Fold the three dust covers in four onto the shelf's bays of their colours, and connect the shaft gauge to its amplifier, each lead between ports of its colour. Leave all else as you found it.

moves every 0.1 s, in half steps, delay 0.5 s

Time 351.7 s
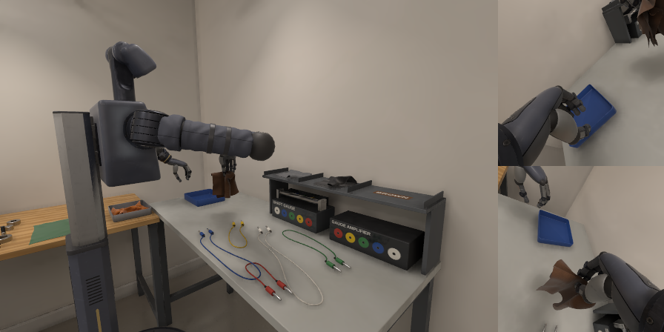C509 R470555531500600501500499600000t516543622i521558625m504558625r488553622l472554609e509516437 L404571581516599507411517458026t515474624i521432625m504433625r487432622l472430610e305487574

R532484469500528500500
R532486469500528500500e503484472
R533486471500526500500
R531488472497524500500
R530488470497524500500
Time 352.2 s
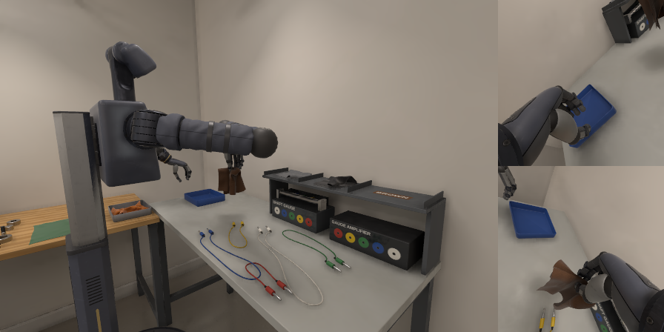C509 R479549523500600500529500596000t516543622i521558625m504558625r488553622l472554609e511513427 L404571581516599507411517458026t515474624i521432625m504433625r487432622l472430610e305487574

R527490470500524500500
R526492471500522500500
R524494473500520500500
R522496477500516500500
R514498486500510500500
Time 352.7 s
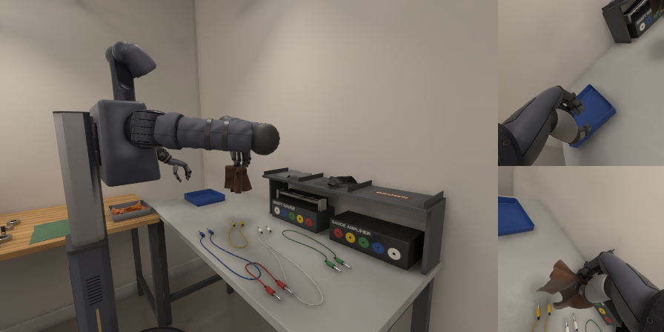C509 R488545515500600500552500586000t516543622i521558625m504558625r488553622l472554609e511510421 L404571580516599507411517458026t515474624i521432625m504433625r487432622l472430610e305487574

hold
hold
hold
hold
B500500498
